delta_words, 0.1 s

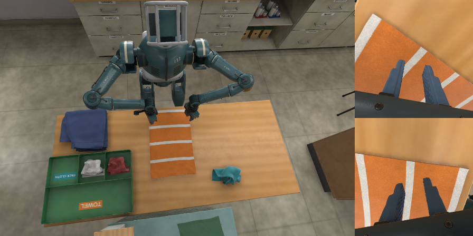R -79 1224 485, 0 100 -9, -43 8 90, 30. L 182 1224 518, -1 100 -9, 48 -7 -87, 30. Base. Camera 1323, 7 92 38, 100 -8 0

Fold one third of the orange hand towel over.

R down 11 away 30 tipaway 1 cw 7 tipright 1 L left 6 down 11 away 28 tipaway 1 cw 7 tipright 1 B500500500
